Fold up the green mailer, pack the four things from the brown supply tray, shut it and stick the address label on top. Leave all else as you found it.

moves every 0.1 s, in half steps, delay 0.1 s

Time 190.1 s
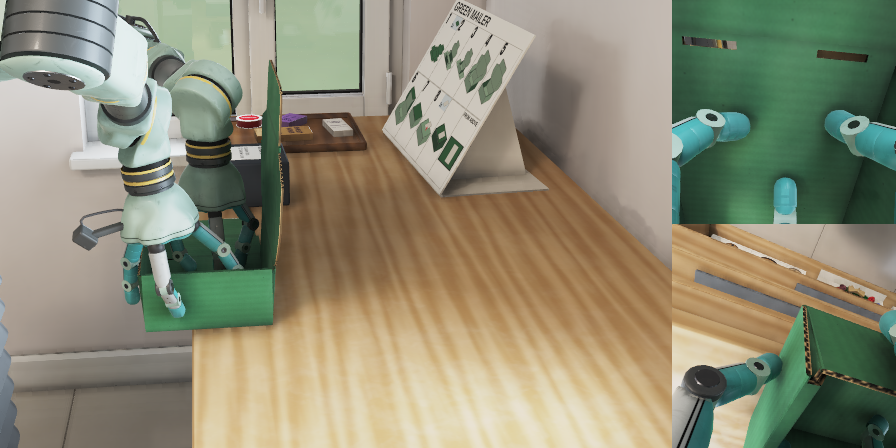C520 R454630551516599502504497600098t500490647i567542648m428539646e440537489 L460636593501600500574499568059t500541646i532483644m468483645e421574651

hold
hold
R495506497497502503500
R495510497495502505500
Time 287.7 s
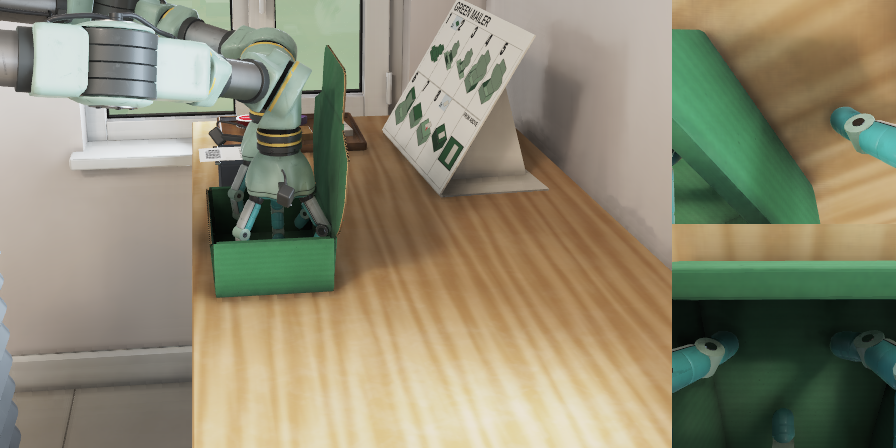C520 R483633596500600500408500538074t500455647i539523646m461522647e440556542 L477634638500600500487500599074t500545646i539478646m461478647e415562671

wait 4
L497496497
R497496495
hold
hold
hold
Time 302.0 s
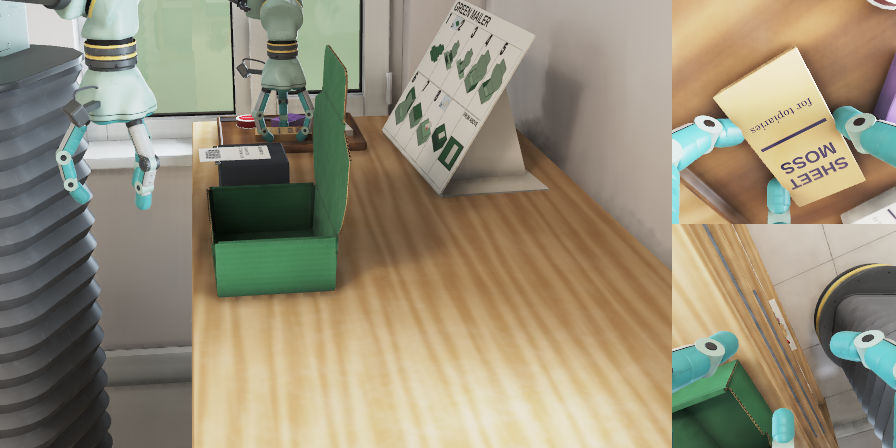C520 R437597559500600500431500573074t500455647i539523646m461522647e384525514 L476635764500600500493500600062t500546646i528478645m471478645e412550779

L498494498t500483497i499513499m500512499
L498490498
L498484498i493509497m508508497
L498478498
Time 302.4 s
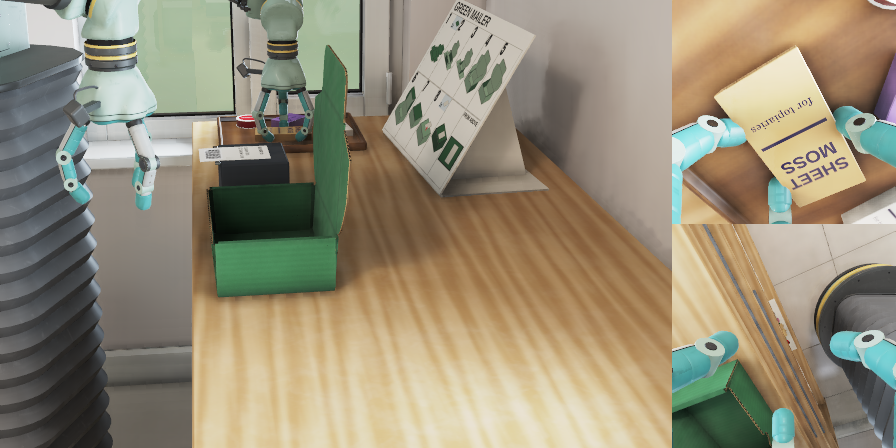C520 R437597559500600500431500573074t500455647i539523646m461522647e384525514 L476635763500600500494500600061t500546647i528480645m471480645e412550779

L497472495
L496466491
L493460484m505510498
L490454479
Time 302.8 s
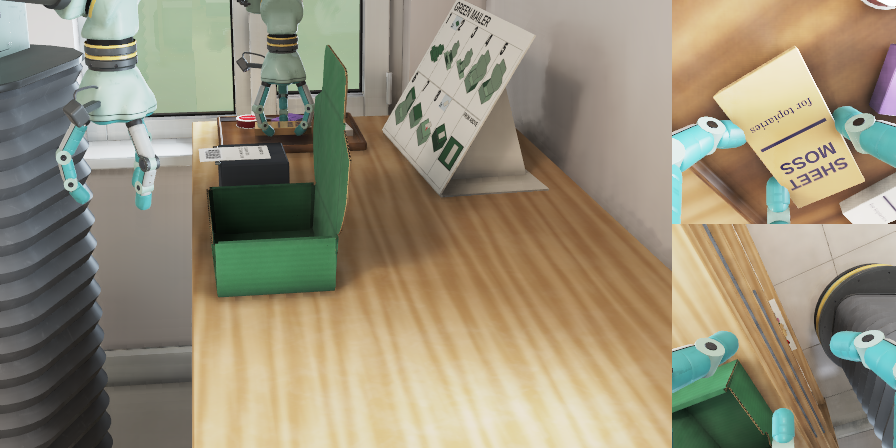C520 R437597559500600500431500573074t500455647i539523646m461522647e384525514 L476631763500600500493500600060t500546647i527479645m473479645e411549780

L489450475
L487448466
L485450456500498500500
L484454443
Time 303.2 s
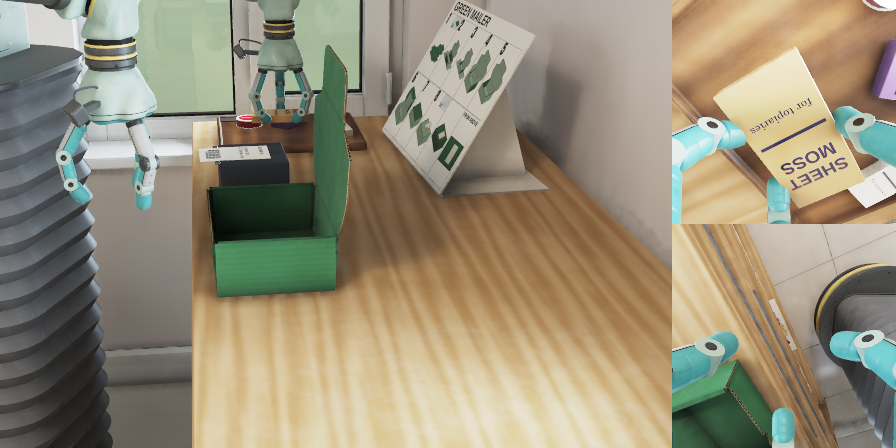C520 R437597559500600500431500573074t500455647i539523646m461522647e384525514 L475624759500600500494500600060t500546647i527479645m473479645e410548781

L484456431
L485458421500498502500
L487460411
L486462407i495511498
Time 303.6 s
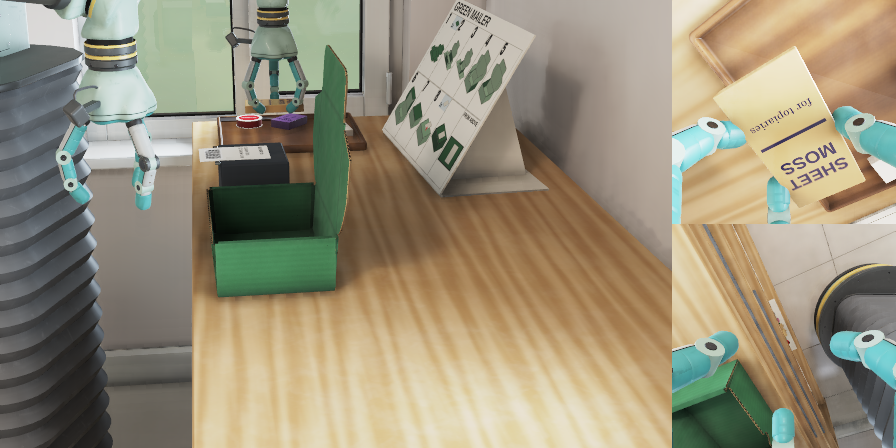C520 R437597559500600500431500573074t500455647i539523646m461522647e384525514 L473617749500600500492500600060t500546647i527479645m473479645e410547781

Re502502500 L486466405500498500500e542494478
L486470407
L485472409
L488478407500498500500i494509498m506509498
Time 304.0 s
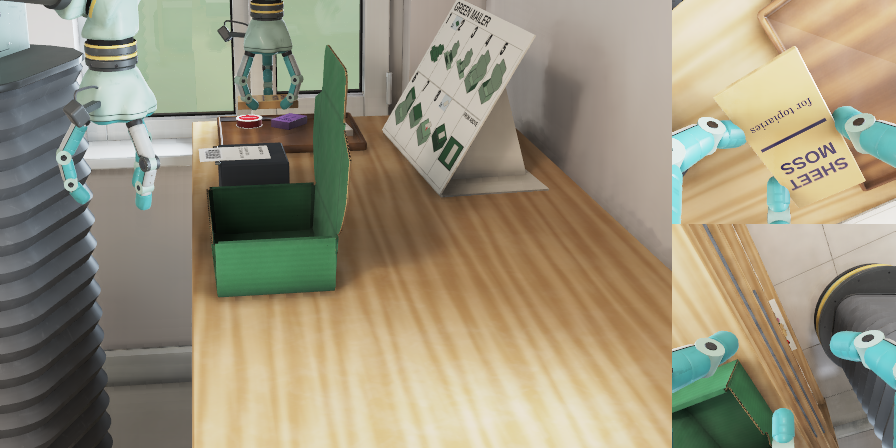C520 R437597559500600500431500573074t500455647i539523646m461522647e384525514 L471612733500600500491500600060t500546647i527479645m473479645e416547778

L491484404
L496490399
L494494396
L494496398498498500500
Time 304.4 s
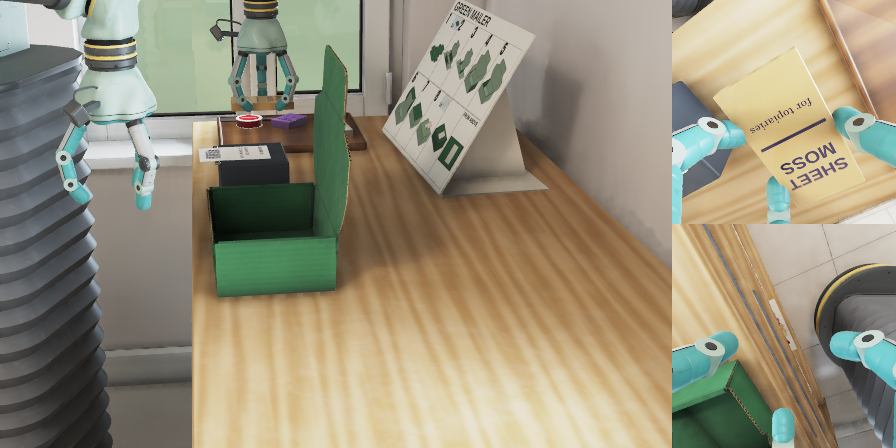C520 R437597559500600500431500573074t500455647i539523646m461522647e384525514 L469609718500600500490500600060t500546647i527479645m473479645e425547772

L493496400
L493496402
L493494400500498500500e568500433
L495494401
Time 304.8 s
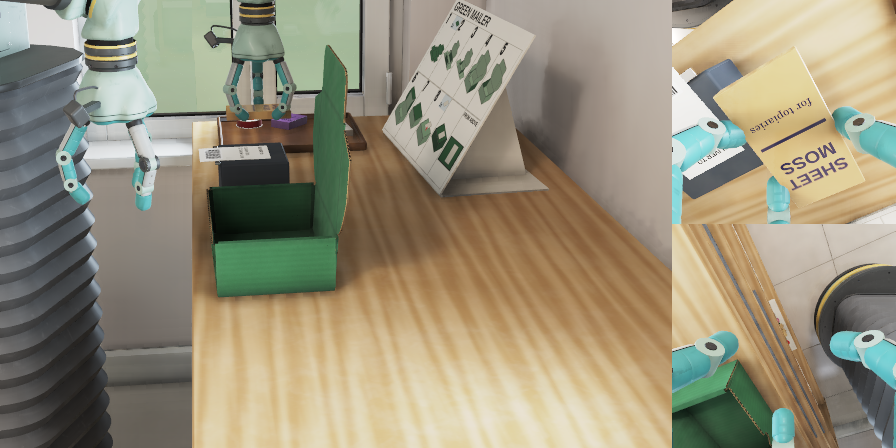C520 R437597559500600500431500573074t500455647i539523646m461522647e384525514 L469609701500600500489500599060t500546647i527479645m473479645e436548763

L497494401500498500500
L499496402
L499496402498498500500
L499496402
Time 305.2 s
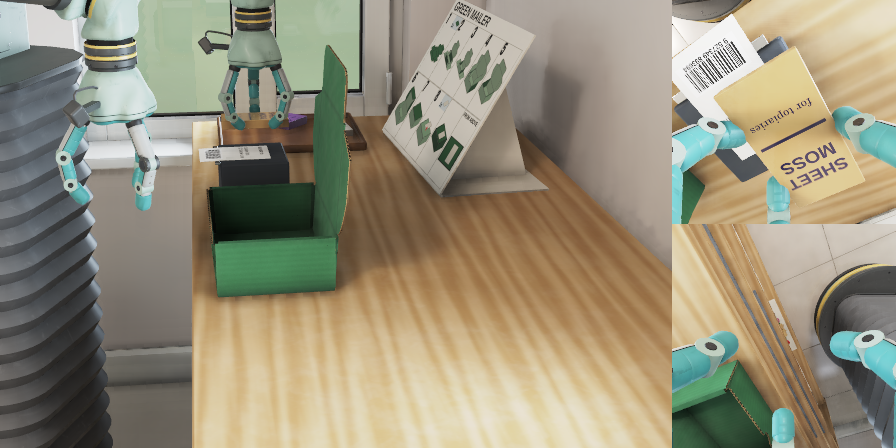C520 R437597559500600500431500573074t500455647i539523646m461522647e384525514 L469608684500600500488500599060t500546647i527479645m473479645e447548751

L499498402
L502500400
L504502400
L508500399500498500500
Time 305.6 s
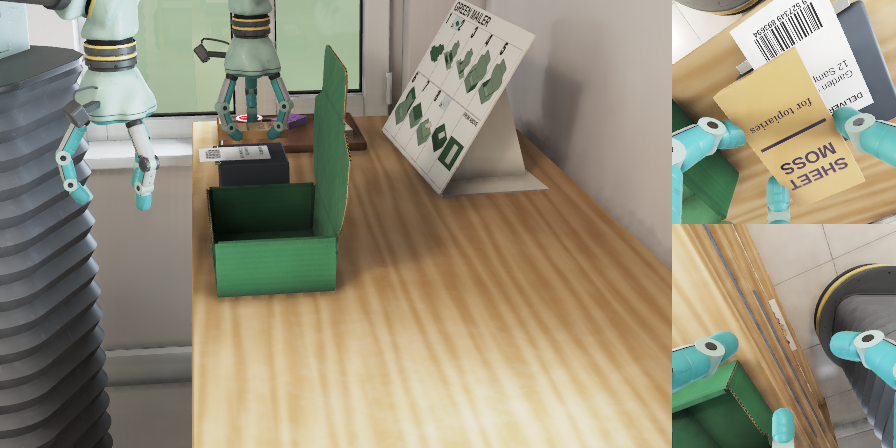C520 R437597559500600500431500573074t500455647i539523646m461522647e384525514 L469608668500600499488501599060t500546647i527479645m473479645e455550737

L511500402
L515498403
L515496405
L512496406
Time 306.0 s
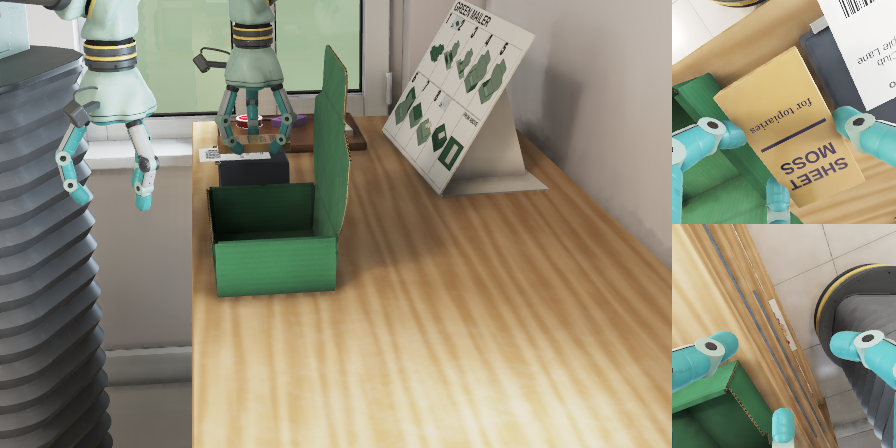C520 R437597559500600500431500573074t500455647i539523646m461522647e384525514 L471609651499600500487500599060t500546647i527479645m473479645e461551721

L510496408
L510496408
L510496406
L510496406
